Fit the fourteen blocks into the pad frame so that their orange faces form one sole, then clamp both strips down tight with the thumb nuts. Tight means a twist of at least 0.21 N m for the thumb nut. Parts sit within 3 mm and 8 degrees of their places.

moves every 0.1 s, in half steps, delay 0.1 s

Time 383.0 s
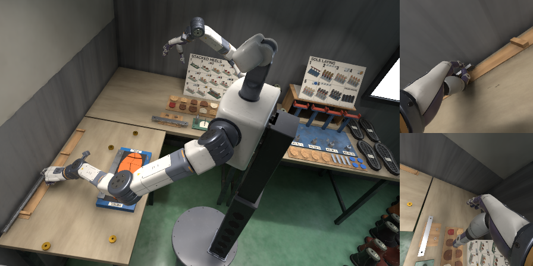C543 R491659560500600500410500543096t515488623i521606624m504606625r487607622l472604602e581652573 L371764419470595502595530492000t533421594i529389621m505460564r490463559l478463554e468689370

L509500500
L509500500
L509502500i499510503
hold
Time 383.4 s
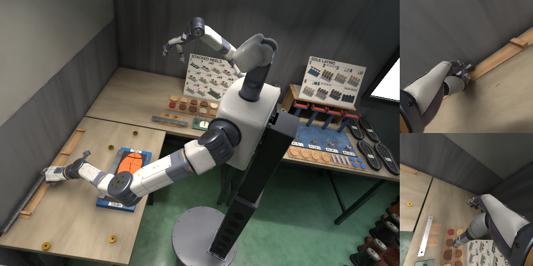C543 R491659560500600500410500543096t515488623i521606624m504606625r487607622l472604602e581652573 L372763419470595502595531492000t533421594i529390621m505460564r490463559l478463554e468689369

L506502499
Li500508503
Li500506502
L500504500i500505502
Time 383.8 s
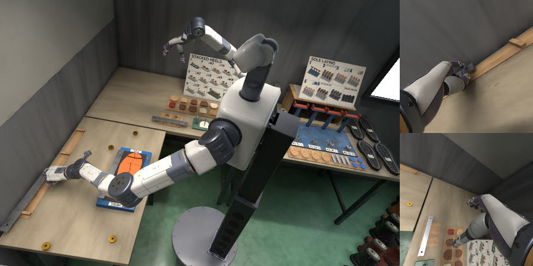C543 R491658560500600500410500543096t515488623i521606624m504606625r487607622l472604602e581652573 L372763419469595503595531491000t533421594i529394623m505460564r490463559l478463554e468689368

hold
hold
hold
L502504499
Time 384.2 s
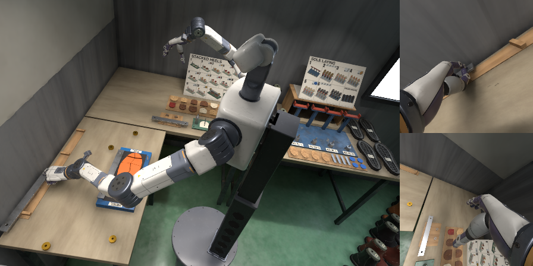C543 R491658560500600500410500543096t515488623i521606624m504606625r487607622l472604602e581652573 L372763419469595503595531492000t533421594i529394623m505460564r490463559l478463554e468689368

L504504500
L506504499i499504501
L509504500
L511504499i499504501
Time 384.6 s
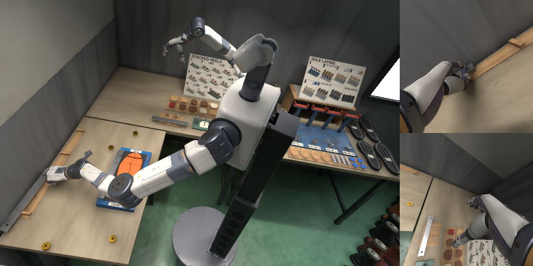C543 R491658560500600500410500543096t515488623i521606624m504606625r487607622l472604602e581652573 L373763419469595503595531491000t533421594i528393623m505460564r490463559l478463554e468689367

L513504498i500503500
L513504498i500502500
L513504498i500501500
L513502498
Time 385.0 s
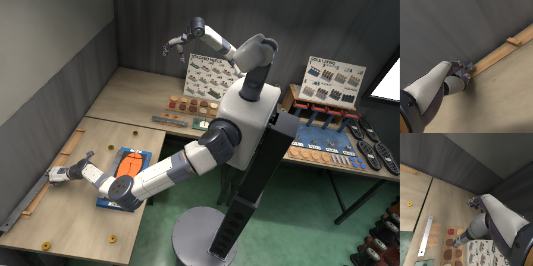C543 R491658560500600500410500543096t515488623i521606624m504606625r487607622l472604602e581652573 L376763419469595502595531491000t533421594i528392622m505460564r490463559l478463554e469689365

L513502498
L511502499i500502501
L511502499
L511502499i500501501
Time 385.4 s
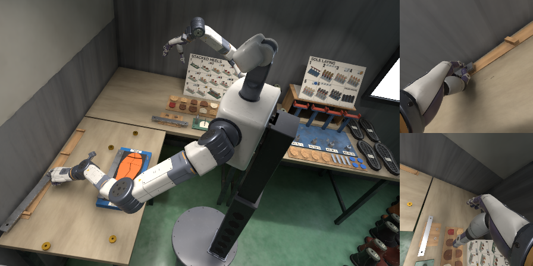C543 R491658560500600500410500543096t515488623i521606624m504606625r487607622l472604602e581652573 L378763419470595502595531491000t533421594i529391622m505460564r490463559l478463554e470689363

L511502499
L509502500
L509502500i500502500
L506502499i501502500
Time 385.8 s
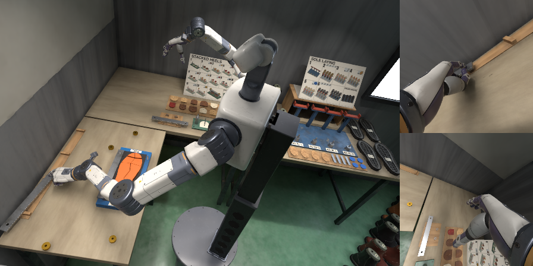C543 R491658560500600500410500543096t515488623i521606624m504606625r487607622l472604602e581652573 L380763419470595502595531491000t533421594i529389621m505460564r490463559l478463554e471690362

L506502499i501503500
Li500503501
L502502499i500503501
Li500504502
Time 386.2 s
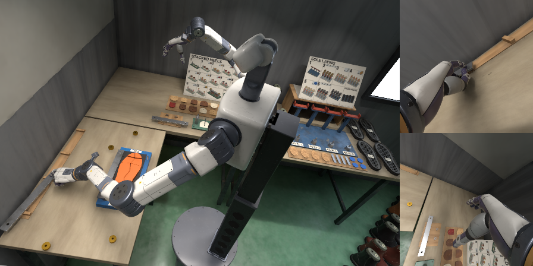C543 R491658560500600500410500543096t515488623i521606624m504606625r487607622l472604602e581652573 L381764419469595502595531491000t533421594i529390621m505460564r490463559l478463554e471690361

L500504500
hold
Li499503501
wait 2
L502500499
L502498499
L500494500i500504502
L500488500500500500500
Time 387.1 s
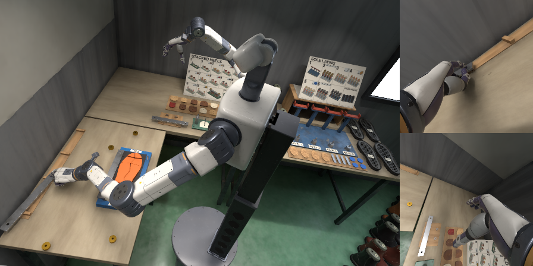C543 R491658560500600500410500543096t515488623i521606624m504606625r487607622l472604602e581652573 L381763419470595502595531491000t533421594i529391621m505460564r490463559l478463554e471689360

L499484498
L497482495499500498500i500499500
L494486488i500497499
L491492482500500496500
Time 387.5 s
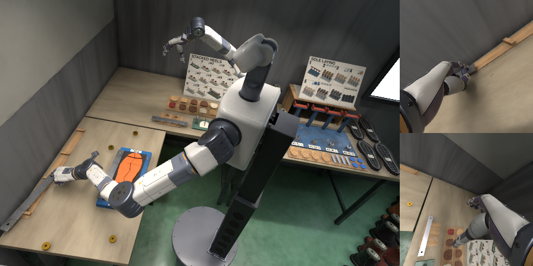C543 R491658560500600500410500543096t515488623i521606624m504606625r487607622l472604602e581652573 L381760418470595502595530491000t533421594i529392623m505460564r490463559l478463554e471688359

L486494471500500496500i500498499
L478494462501500493500
L474494448500500491500
L470492441499500489500
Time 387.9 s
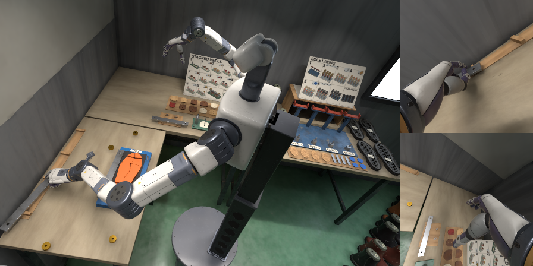C543 R491658560500600500410500543096t515488623i521606624m504606625r487607622l472604602e581652573 L378759411474597502596526491000t533421594i529390622m505460564r490463559l478463554e470684356

L468492438499500489500e487466491
L466492437499500489500
L467492436498500487500
L471496438498500487500
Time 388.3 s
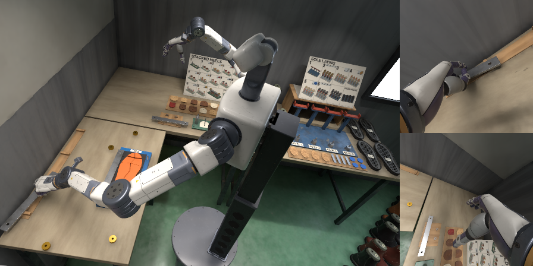C543 R491658560500600500410500543096t515488623i521606624m504606625r487607622l472604602e581652573 L371758398482598501598518491000t533421594i529390622m505460564r490463559l478463554e467678355

L475496446499500489500
L480500452500500491500
L486500464
L491502478
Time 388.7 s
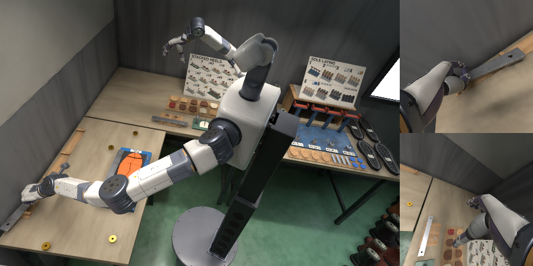C543 R491658560500600500410500543096t515488623i521606624m504606625r487607622l472604602e581652573 L367757387489599501599511491000t533421594i529390622m505460564r490463559l478463554e465676356

L496506488499500498500
L498508496
L500506500
hold
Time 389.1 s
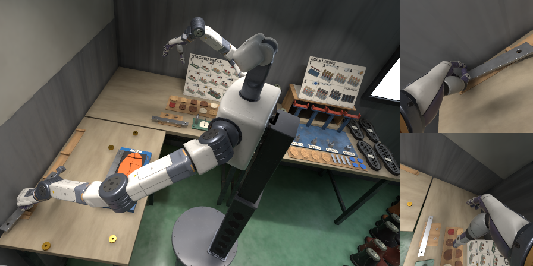C543 R491658560500600500410500543096t515488623i521606624m504606625r487607622l472604602e581652573 L366758385490599501599510491000t533421594i529390622m505460564r490463559l478463554e465676358

hold
hold
hold
L502504499
L502508499
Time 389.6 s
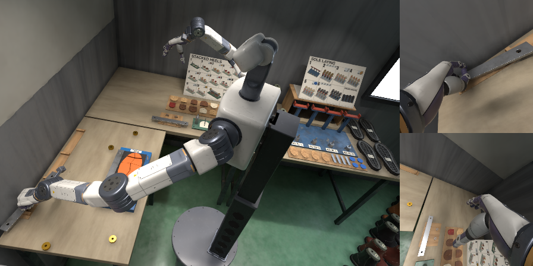C543 R491658560500600500410500543096t515488623i521606624m504606625r487607622l472604602e581652573 L366759385490599501599510491000t533421594i529390622m505460564r490463559l478463554e465676358

L502510499
L501510502
L501510502
L503508501
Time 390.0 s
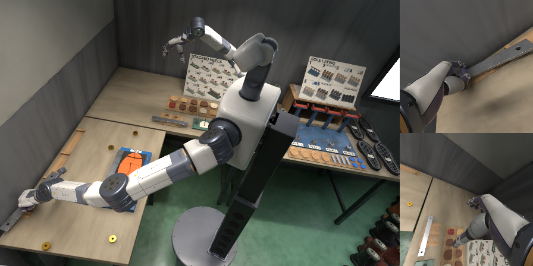C543 R491658560500600500410500543096t515488623i521606624m504606625r487607622l472604602e581652573 L367761385490599501599510491000t533421594i529390622m505460564r490463559l478463554e465677358

L504506500
L507504501
L509502500
L513500498
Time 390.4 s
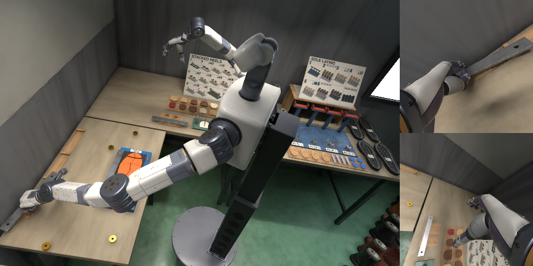C543 R491658560500600500410500543096t515488623i521606624m504606625r487607622l472604602e581652573 L368762385490599501599510491000t533421594i529389621m505460564r490463559l478463554e465678358

L514500497i500501500
L515500499
L515500499i500502500
L514500497
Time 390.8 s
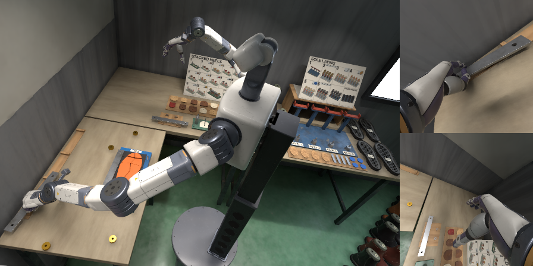C543 R491658560500600500410500543096t515488623i521606624m504606625r487607622l472604602e581652573 L371762385490599500599510491000t533421594i529390621m505460564r490463559l478463554e467677354

L513500498
L511500499i500502501
L510500497
L508502498
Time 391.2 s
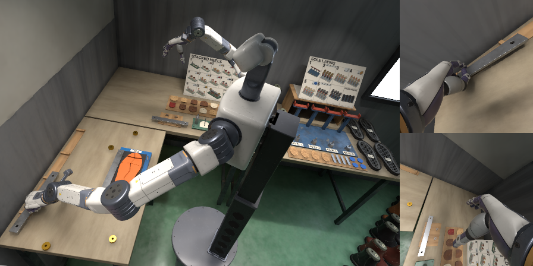C543 R491658560500600500410500543096t515488623i521606624m504606625r487607622l472604602e581652573 L373762384490599500599510491000t533421594i529391621m505460564r490463559l478463554e468677351

Li500500501
L503500501
Li500501500
Li500499500
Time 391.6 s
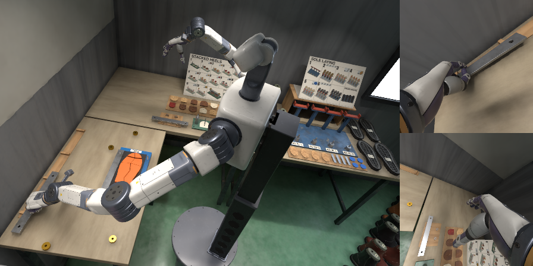C543 R491658560500600500410500543096t515488623i521606624m504606625r487607622l472604602e581652573 L374762384490599501599510491000t533421594i529390622m505460564r490463559l478463554e469677350

Li500500499
Li500501500
Li500501500
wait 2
L499498503
L498496505
L496488506
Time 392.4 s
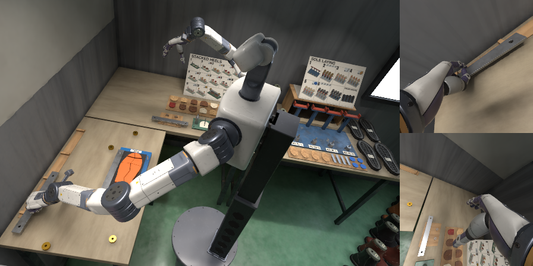C543 R491658560500600500410500543096t515488623i521606624m504606625r487607622l472604602e581652573 L374762385490599501599510491000t533421594i529390622m505460564r490463559l478463554e469677351

L496482506
L496474506
L497470508499500498500e492478493
L494466514500500496500
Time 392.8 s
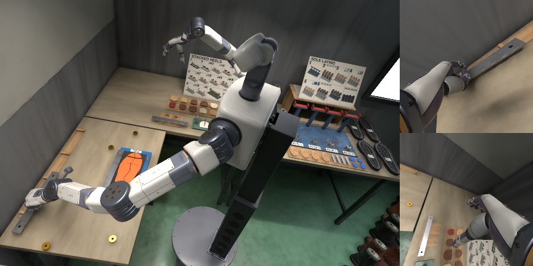C543 R491658560500600500410500543096t515488623i521606624m504606625r487607622l472604602e581652573 L373757386490599501599510491000t533421594i529390622m505460564r490463559l478463554e468674349

L491468522499500494500
L490476525499500494500
L491482522500502496500
L493490513
